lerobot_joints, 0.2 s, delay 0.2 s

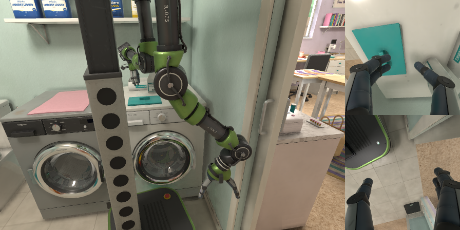R joints 20 -6 57 0 -86 0, 253 -287 671, 7 -3 -100, 94 -34 8, 126, tips 0 -75 146, 12 74 147, -12 74 147. L joints 104 -17 120 31 -75 146, 79 530 969, 16 -7 -99, 39 92 0, 50, tips 0 34 146, 12 -33 147, -12 -33 146. Torso joints 777. Base. Camera -101 -761 1282, 29 87 -41, 95 -33 -2
{"right_j1.pos": 20.5, "right_j2.pos": -6.0, "right_j3.pos": 56.7, "right_j4.pos": -0.4, "right_j5.pos": -86.2, "right_j6.pos": -0.3, "right_grip.pos": 100, "right_thumb_x.pos": 0.0, "right_thumb_y.pos": -74.9, "right_thumb_z.pos": 145.6, "right_index_x.pos": 11.5, "right_index_y.pos": 73.7, "right_index_z.pos": 146.7, "right_middle_x.pos": -11.5, "right_middle_y.pos": 73.7, "right_middle_z.pos": 146.7, "left_j1.pos": 103.9, "left_j2.pos": -17.2, "left_j3.pos": 119.6, "left_j4.pos": 30.6, "left_j5.pos": -74.8, "left_j6.pos": 146.0, "left_grip.pos": 40, "left_thumb_x.pos": 0.0, "left_thumb_y.pos": 34.4, "left_thumb_z.pos": 145.7, "left_index_x.pos": 11.5, "left_index_y.pos": -32.7, "left_index_z.pos": 146.7, "left_middle_x.pos": -11.5, "left_middle_y.pos": -33.1, "left_middle_z.pos": 146.4, "t1.pos": 777.4, "forward.pos": 0.0, "left.pos": 0.0, "turn_left.pos": 0.0}

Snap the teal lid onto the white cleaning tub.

{"right_j1.pos": 20.5, "right_j2.pos": -6.1, "right_j3.pos": 56.7, "right_j4.pos": -0.4, "right_j5.pos": -86.2, "right_j6.pos": -0.3, "right_grip.pos": 100, "right_thumb_x.pos": 0.0, "right_thumb_y.pos": -74.8, "right_thumb_z.pos": 145.6, "right_index_x.pos": 11.5, "right_index_y.pos": 73.6, "right_index_z.pos": 146.8, "right_middle_x.pos": -11.5, "right_middle_y.pos": 73.6, "right_middle_z.pos": 146.8, "left_j1.pos": 102.3, "left_j2.pos": -31.4, "left_j3.pos": 123.5, "left_j4.pos": 27.6, "left_j5.pos": -60.0, "left_j6.pos": 153.9, "left_grip.pos": 40, "left_thumb_x.pos": 0.0, "left_thumb_y.pos": 34.6, "left_thumb_z.pos": 145.4, "left_index_x.pos": 11.5, "left_index_y.pos": -32.4, "left_index_z.pos": 146.8, "left_middle_x.pos": -11.5, "left_middle_y.pos": -32.7, "left_middle_z.pos": 146.5, "t1.pos": 777.4, "forward.pos": 0.2, "left.pos": -0.1, "turn_left.pos": 0.0}
